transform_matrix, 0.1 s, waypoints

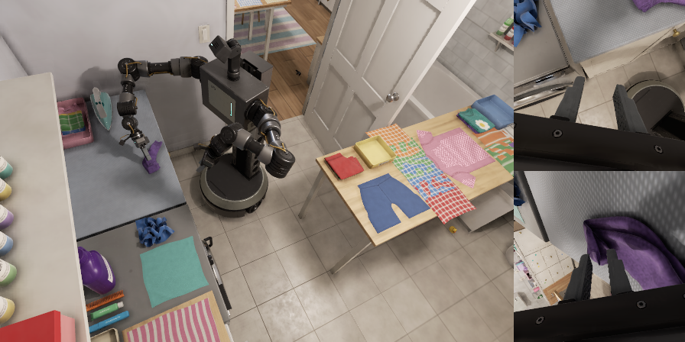R 572 -115 890, 11 72 -68, -10 -68 -73, 21. L 466 219 1070, 35 -35 -87, -80 -59 -9, 38. Base. Camera 924 897 2238, -45 -34 -83, -70 71 9
right matrix: 0.989 -0.096 0.111 0.572 -0.147 -0.675 0.723 -0.115 0.005 -0.731 -0.682 0.890; gripper: 0.021
left matrix: 0.482 -0.801 0.355 0.466 -0.724 -0.592 -0.354 0.219 0.493 -0.087 -0.866 1.070; gripper: 0.038
base: 0.000 0.000 0.000

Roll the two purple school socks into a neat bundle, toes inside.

right matrix: 0.990 -0.106 0.088 0.573 -0.138 -0.771 0.621 -0.115 0.002 -0.628 -0.779 0.903; gripper: 0.027
left matrix: 0.480 -0.804 0.352 0.465 -0.727 -0.589 -0.354 0.220 0.492 -0.086 -0.866 1.071
